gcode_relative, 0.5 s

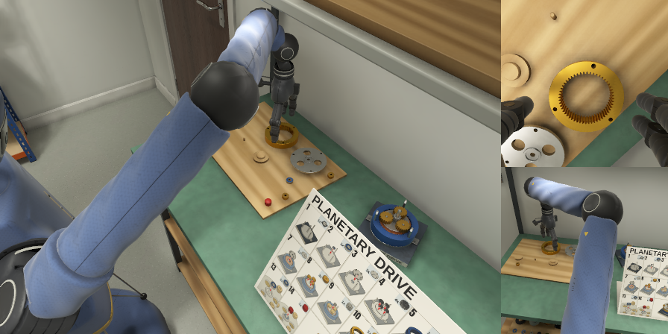R 846 52 77, 0 -1 -100, 76 65 0, 124, tips 0 -74 177, 15 72 178, -15 72 178. Base. Camera 293 -747 844, 34 62 -71, 87 -49 -2

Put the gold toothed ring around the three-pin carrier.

G91 G1 X0.2 Y-0.1 Z-7.4 A0.0 B0.0 C0.0 S124.0
